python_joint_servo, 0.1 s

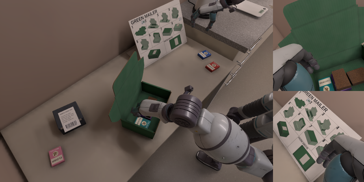R joints 71 69 -85 133 30 -60 67, 530 -219 978, 7 1 -100, 98 20 7, 67, tips 21 14 153, 30 102 155, 5 102 155. L joints -3 20 33 127 36 -85 10, 448 476 936, 7 -20 -98, -95 -31 -1, 90, tips 21 -3 153, 30 -113 155, 6 -113 154. Torso joints 555. Base. Camera 284 819 1628, 34 -48 -81, -81 -59 0
right.servo_j([1.240, 1.210, -1.477, 2.329, 0.519, -1.053, 1.165])
right.gripper.move(0.067)
right.move_thumb(0.021, 0.014, 0.153)
right.move_index(0.030, 0.102, 0.155)
right.move_middle(0.005, 0.102, 0.155)
left.servo_j([-0.048, 0.349, 0.581, 2.224, 0.629, -1.487, 0.178])
left.gripper.move(0.090)
left.move_thumb(0.021, -0.003, 0.153)
left.move_index(0.030, -0.113, 0.155)
left.move_middle(0.006, -0.113, 0.154)
torso.move(0.555)
base.move(0.000, 0.000, 0.000)

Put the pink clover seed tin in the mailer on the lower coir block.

right.servo_j([1.239, 1.209, -1.478, 2.327, 0.519, -1.053, 1.165])
right.move_middle(0.006, 0.102, 0.155)
left.servo_j([-0.105, 0.342, 0.692, 2.242, 0.664, -1.498, 0.185])
